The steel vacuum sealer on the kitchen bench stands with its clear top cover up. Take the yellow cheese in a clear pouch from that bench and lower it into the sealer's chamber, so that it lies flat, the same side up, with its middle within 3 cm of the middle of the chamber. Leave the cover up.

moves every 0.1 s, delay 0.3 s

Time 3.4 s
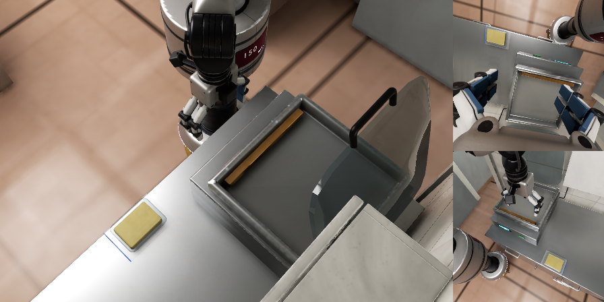C565 R492725378500600500569500573120e494658460

hold
R495505497500497501500
R487513493500493502500
R477523489500488503500
R469530485500484504500
R465535483500481504500
R465536482500481505500
R466537483499481505500
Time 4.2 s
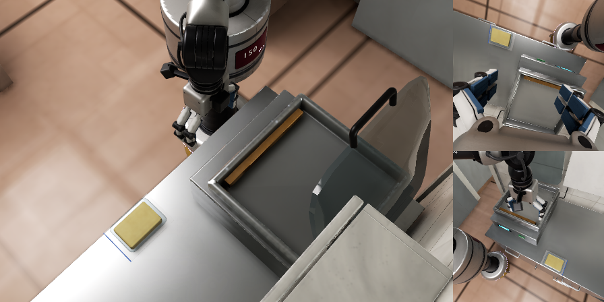C565 R484733374496600500557502582120e492661455

R466538484499481505500
R467537484499481505500
R467538483499481505500
R469539483499481505500
R470541485499481505500
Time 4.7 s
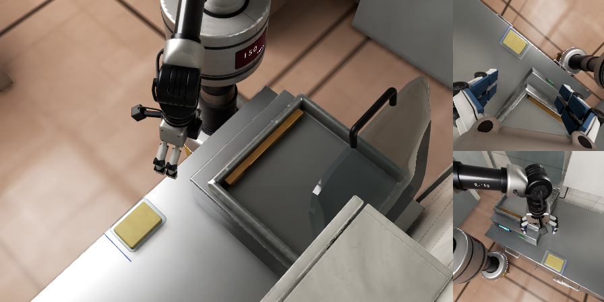C565 R468750366490599498530505595120e487667448

R470541485499481506500
R471542486499481506500
R473543486499481505500
R474544486499481505500
R476544487499481505500
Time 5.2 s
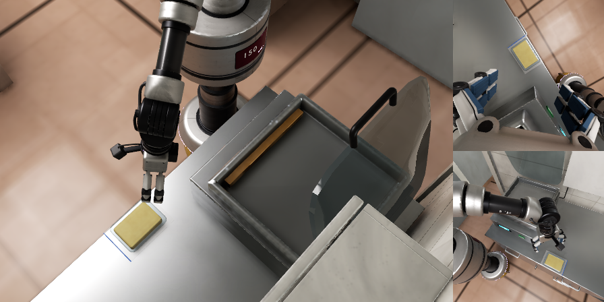C565 R452772358482598492493506600120e480680438

R477547488499481505500
R480548489499481505500
R482548490499481505500
R484549492499481505500
R487550492498481505500
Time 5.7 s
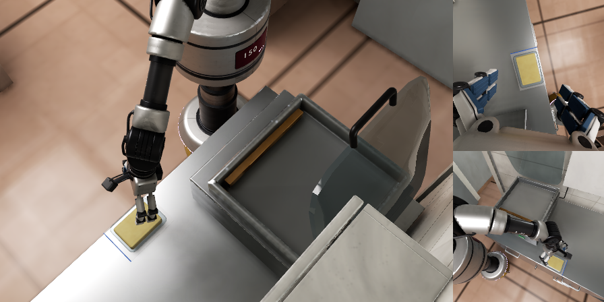C565 R440795352479597486460505592120e473694430

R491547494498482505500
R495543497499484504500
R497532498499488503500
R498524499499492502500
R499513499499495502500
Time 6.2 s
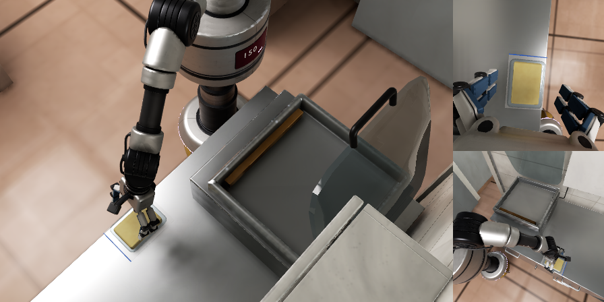C565 R434817349477595478435502576120e469706426

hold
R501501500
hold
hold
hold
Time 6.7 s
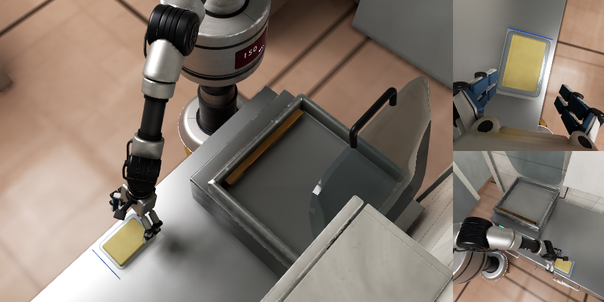C565 R433825348476594475427500569120e468713425

R495498487
R489496474
R486498468
R488503473
R493503484
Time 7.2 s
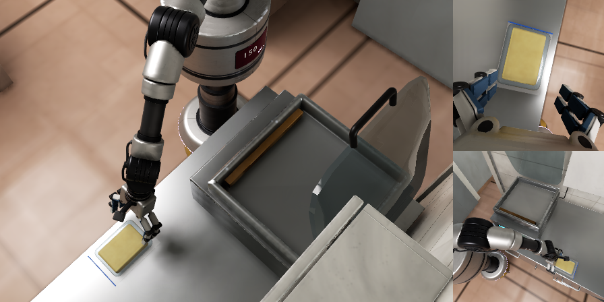C565 R432825345476594475427500569120e468714425

R497501493
hold
hold
hold
R499498498498500502500
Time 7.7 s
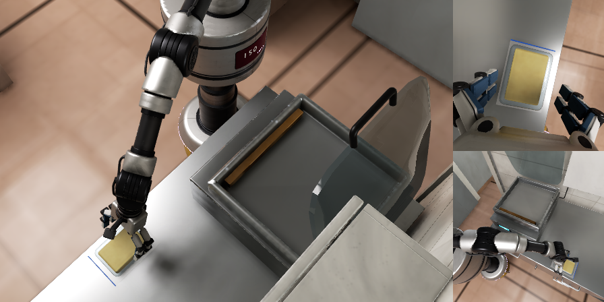C565 R428825336476594475427500569120e467731423

R497496497496500504500
R496494494494500506500
R496495492493500507500
R496497492493500507500
R497500495495500505500
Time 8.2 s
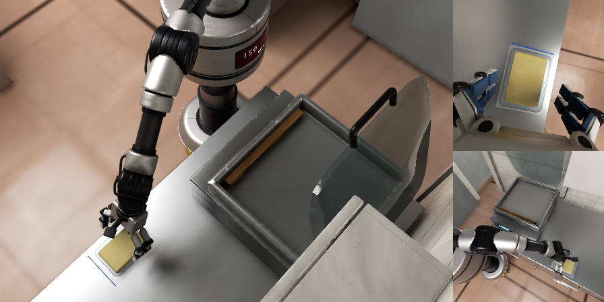C565 R427824335472591471427500569120e468727423

R498501497497500503500
hold
hold
hold
R500507500
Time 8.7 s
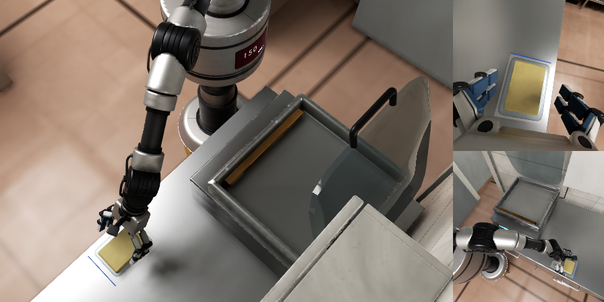C565 R426823332465587464427500569120e469725423

R500513500500500500490
R500516500
R500513500500500500460
R500509500499500500460
R500506500499500500460
R500502500500500500461
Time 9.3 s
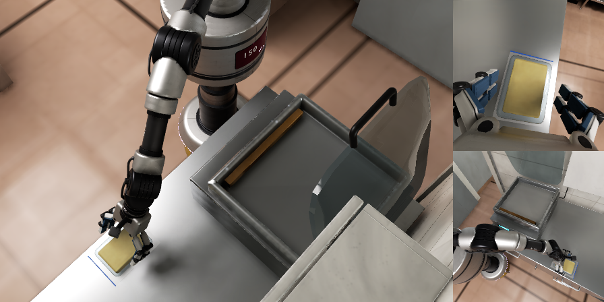C565 R426827332465587464427500569116e469729423

hold
R500500500
hold
hold
R500494500
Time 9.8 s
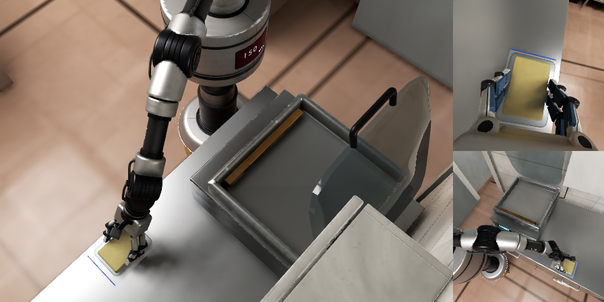C565 R426830332465587464427500569078e469731422

R500485500
R502469500
R504457501
R509448502
R512444503500498500500
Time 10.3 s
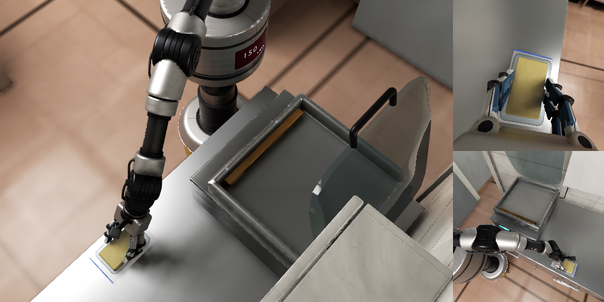C565 R426826332465587464427500569068e469726423

R518443504500497500500
R522445506500496500500
R527447506500496500500
R531449507501496500500
R537453509501496500500
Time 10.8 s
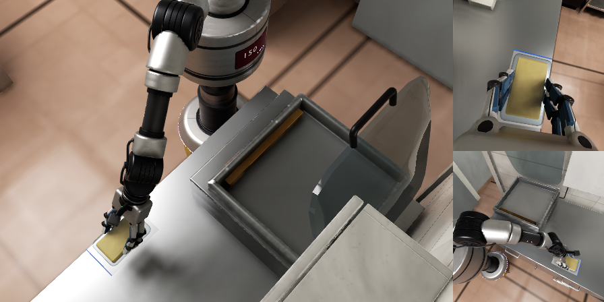C565 R432801334466586462426500567068e473701427

R540457510500496500500
R545461511500496499500
R547465512500496499500
R550470513501496500500
R552473513501496500500
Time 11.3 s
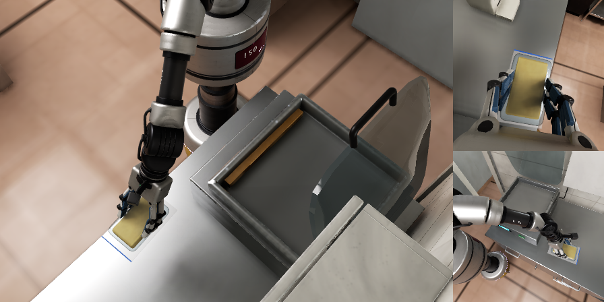C565 R449778338469586460421500561068e483681436

R554477513500496500500
R556480514500496500500
R556485514500496500500
R557488514500496500500
R557492514500496500500
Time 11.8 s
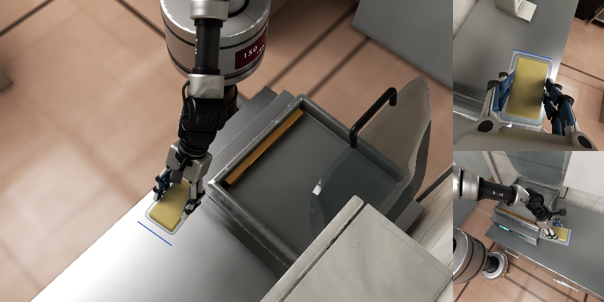C565 R474764345472586458417500556068e495669445

R558495514500495499500
R557498514501496499500
R557502515501496500500
R558505515500496500500
R556508514500495500500
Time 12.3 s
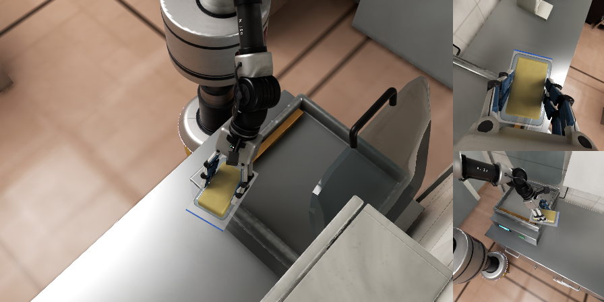C565 R502760352475586456413500550068e506665451

R555512514500496499500
R554516514500496500500
R552522514500496500500
R549526513500496500500
R540531511
